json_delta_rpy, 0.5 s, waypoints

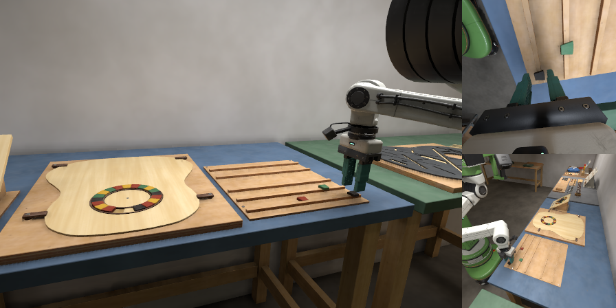R 667 -283 33, 0 0 -100, 100 -8 0, 34. Base. Camera 167 315 295, 87 -42 -27, -43 -90 4

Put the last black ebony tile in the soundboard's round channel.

{"arm": {"position": {"x": 0.0, "y": 0.0, "z": -16.0}}, "base": {"forward": -0.1, "left": 0.0, "turn_left": 0.0}}
